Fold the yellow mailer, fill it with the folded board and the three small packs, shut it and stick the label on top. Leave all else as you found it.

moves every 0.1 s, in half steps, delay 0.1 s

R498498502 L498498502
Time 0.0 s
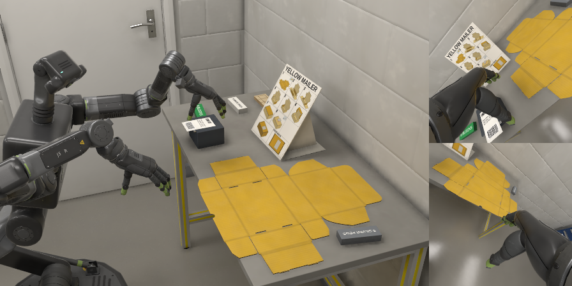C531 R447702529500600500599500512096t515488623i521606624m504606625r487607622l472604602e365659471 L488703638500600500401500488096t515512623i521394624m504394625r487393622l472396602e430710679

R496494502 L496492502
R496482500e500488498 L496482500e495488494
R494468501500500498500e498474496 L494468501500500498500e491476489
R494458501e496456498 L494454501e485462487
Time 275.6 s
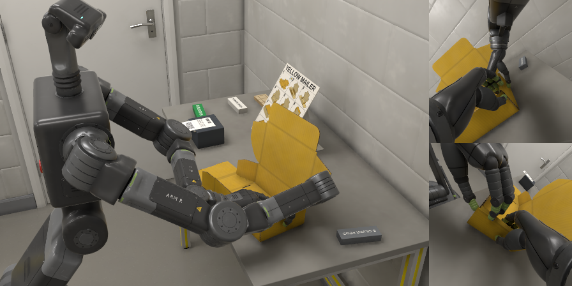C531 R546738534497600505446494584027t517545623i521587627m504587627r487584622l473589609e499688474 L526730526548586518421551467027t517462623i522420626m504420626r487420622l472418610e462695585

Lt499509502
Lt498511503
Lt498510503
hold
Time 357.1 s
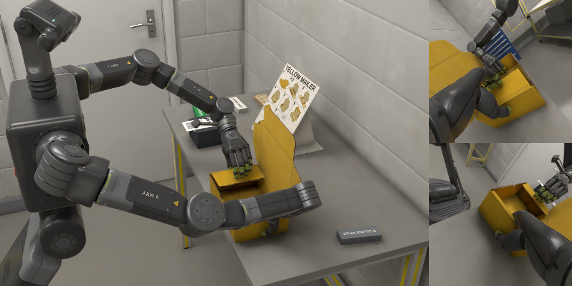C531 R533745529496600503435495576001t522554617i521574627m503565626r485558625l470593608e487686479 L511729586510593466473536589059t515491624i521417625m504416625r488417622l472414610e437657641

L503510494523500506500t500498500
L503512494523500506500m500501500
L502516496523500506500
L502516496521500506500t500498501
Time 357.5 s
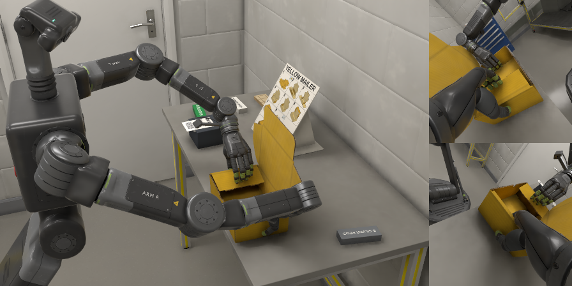C531 R533745529497600503435495576001t523554617i521574627m503565626r485558625l470593608e487686479 L511732585506598480471521594058t515490624i521417625m504417624r488417622l472414610e441651637

L502516496519500506500
L504516496517500506500t500498500m500499501
L504512498513500505500e513496485
L502510498508500501500i500502500m500501501r500504500l500503499
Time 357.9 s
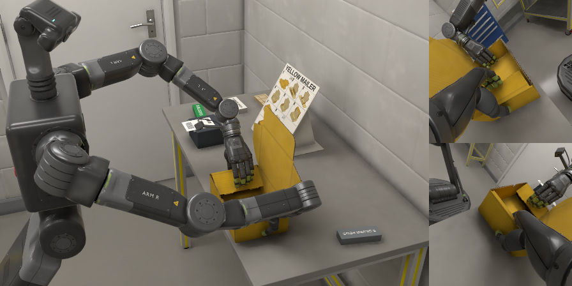C531 R533745529497600503435495576001t523554617i521574627m503565626r485558625l470593608e487686479 L511734585502600493471507595058t515490625i521417625m504417625r488417622l472414610e445647633

Lt500494500i500504500m500503500r500506500l500506499
hold
Lt500493500i500504500m500503500r500504500l500503500
L502502500500500502500t500495500i500502500
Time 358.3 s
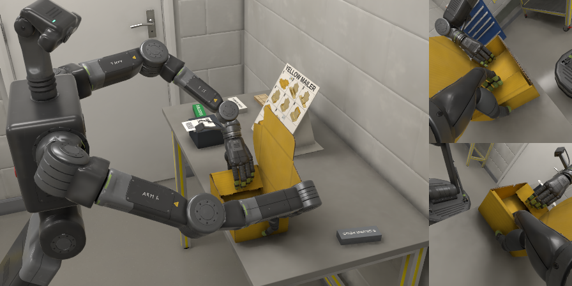C531 R533745529497600503435495576001t523554617i521574627m503565626r485558625l470593608e487686479 L512735585501600497471503596057t515490625i521419626m504417625r488422622l472420609e446647632

Lt500496500i500501500
Lt500497500m500502500l500501500
L500504504t501493499i500502499m500503499
L499510510502502500500t501492499
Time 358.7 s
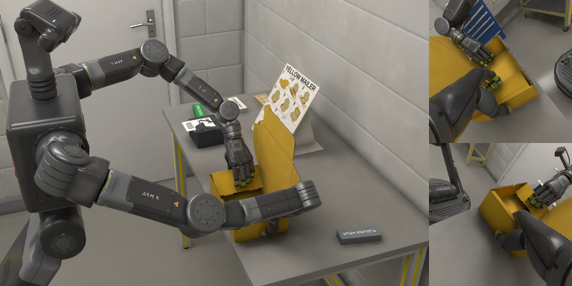C531 R533745529497600503435495576001t523554617i521574627m503565626r485558625l470593608e487686479 L512735585501600497471503596056t515490625i521420626m504418626r488424622l472421609e446646632

L498514516504502502500t501492500i500503500m500504500r500501500l500501500
L498518516t500493500i500504500m500505500r500503500l500502500
L497514514502500502500i500506500m500506500r500502500l500503500
L499508510t500495500l500504500
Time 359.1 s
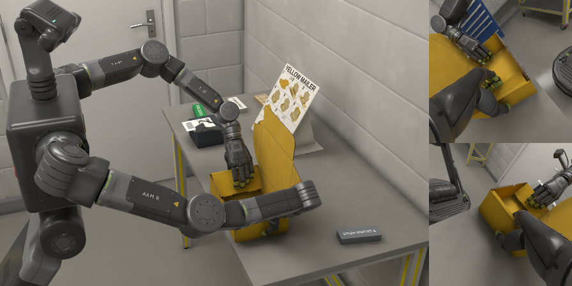C531 R533745529497600503435495576001t523554617i521574627m503565626r485558625l470593608e487686479 L511738587500600499472501596047t516483624i521421625m504420626r488424622l472423609e446647632

Li500506500m500505500r500501500l500504500
Lt500496499m500505499l500503500
L500500500t500496499i500506499m500505499r500501500l500503500
Lt500496499i500506499m500505499r500501500l500503500
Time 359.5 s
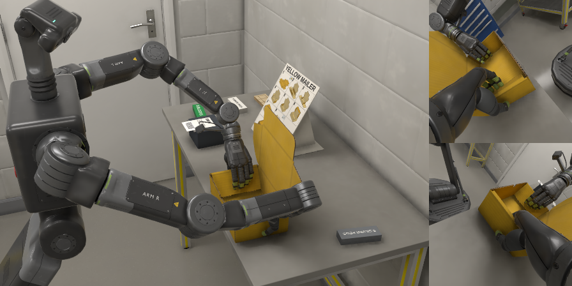C531 R533745529497600503435495576001t523554617i521575627m503565626r485558625l470593608e487686479 L511739588500600499471500596039t516478624i521425625m504424626r488426622l472428609e446648632

hold
Lt500495500i500505500r500501500
Lt500493499i500505500r500501500
L502500502t501491499i500506500m500504500r500502500l501501500
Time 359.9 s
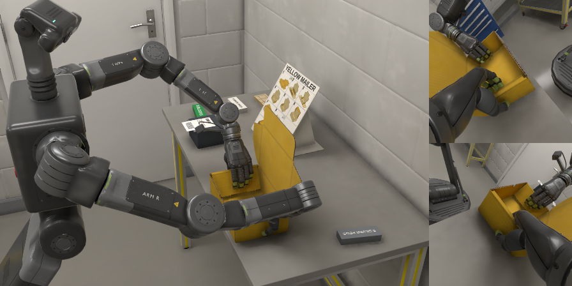C531 R533745529496600503435495576001t523554617i521575627m503565626r485558625l470593608e487686479 L511739588500600499471500596035t515477624i521428625m504427625r488427622l472430609e446648632

Lt501490498i500507499m500504500l501502500
Lt501488497i499508498m500505499r500502500l500503500
Lt501487497i499508498m500505499r500502500l500503500
Lt501486497
